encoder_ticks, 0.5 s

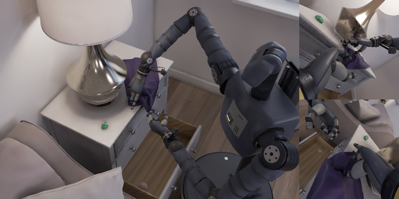R joints -5 107 -24 111 -57 28 127, 422 -430 753, 4 -13 -99, 69 73 -7, 78, tips 13 22 125, 26 140 101, 4 90 122, -10 40 66, -22 39 59. L joints 34 2 -80 84 35 3 84, 347 -302 750, -41 -91 -3, -91 41 -7, 44, tips 15 -17 124, 24 -77 125, 6 -76 125, -10 -41 66, -22 -39 60. Torso joints 532. Camera 692 661 2007, -19 -63 -75, -96 28 1
1989,3267,1776,3307,1403,2364,3489,78,13,22,125,26,140,101,4,90,122,-10,40,66,-22,39,59,2429,2072,1133,3001,2452,2079,3000,44,15,-17,124,24,-77,125,6,-76,125,-10,-41,66,-22,-39,60,532

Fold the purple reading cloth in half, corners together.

2068,3283,1668,3322,1452,2351,3425,77,14,20,125,26,141,101,5,86,124,-10,40,66,-21,39,59,2430,2070,1133,2999,2452,2078,3001,45,15,-16,124,24,-77,125,7,-77,125,-10,-40,66,-22,-39,59,532
